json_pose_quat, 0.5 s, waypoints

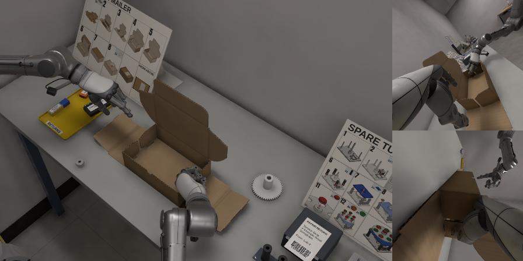R 670 -119 41, 85 14 -51, -7 99 15, 0, tips 17 41 133, 23 53 135, 6 55 135, -11 46 60. L 624 179 154, 18 -34 -92, -26 89 -38, 53, tips 11 -3 134, 16 -98 135, 7 -47 80, -11 -44 72. Base. Camera 61 -630 1202, 49 42 -76, 65 -76 0
{"right": {"position": [0.670, -0.119, 0.041], "rotation": [0.489, 0.006, 0.869, 0.082], "gripper": 0.000, "thumb": [0.017, 0.041, 0.133], "index": [0.023, 0.053, 0.135], "middle": [0.006, 0.055, 0.135], "ring": [-0.011, 0.046, 0.060]}, "left": {"position": [0.624, 0.179, 0.154], "rotation": [0.063, -0.147, 0.970, -0.186], "gripper": 0.053, "thumb": [0.011, -0.003, 0.134], "index": [0.016, -0.098, 0.135], "middle": [0.007, -0.047, 0.080], "ring": [-0.011, -0.044, 0.072]}, "base": [0.000, 0.000, 0.000]}

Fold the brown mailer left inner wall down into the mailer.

{"right": {"position": [0.669, -0.119, 0.033], "rotation": [0.511, 0.003, 0.855, 0.082], "thumb": [0.021, 0.073, 0.118], "index": [0.021, 0.036, 0.128], "middle": [0.005, 0.042, 0.126]}, "left": {"position": [0.624, 0.180, 0.153], "rotation": [0.062, -0.147, 0.970, -0.185], "gripper": 0.072, "thumb": [0.009, 0.007, 0.134], "index": [0.022, -0.109, 0.135], "middle": [0.005, -0.070, 0.124]}, "base": [0.000, 0.000, -0.001]}
